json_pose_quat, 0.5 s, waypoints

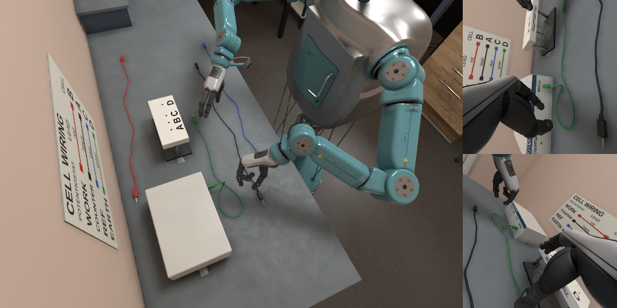R 526 -11 1003, 24 24 -94, 66 67 34, 96, tips 15 -12 123, 21 106 124, 4 106 125. L 521 300 987, 30 39 -87, -79 61 0, 13, tips 15 -28 124, 16 -67 125, 6 -43 74. Base. Camera 725 553 1711, -24 -44 -87, -92 38 6
{"right": {"position": [0.526, -0.011, 1.003], "rotation": [0.067, 0.376, 0.910, 0.161], "gripper": 0.096, "thumb": [0.015, -0.012, 0.123], "index": [0.021, 0.106, 0.124], "middle": [0.004, 0.106, 0.125]}, "left": {"position": [0.521, 0.300, 0.987], "rotation": [0.228, -0.429, 0.867, 0.111], "gripper": 0.013, "thumb": [0.015, -0.028, 0.124], "index": [0.016, -0.067, 0.125], "middle": [0.006, -0.043, 0.074]}, "base": [0.000, 0.000, 0.000]}

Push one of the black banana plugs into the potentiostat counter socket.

{"left": {"position": [0.483, 0.316, 0.951], "rotation": [0.193, -0.646, 0.717, 0.175], "gripper": 0.012}}
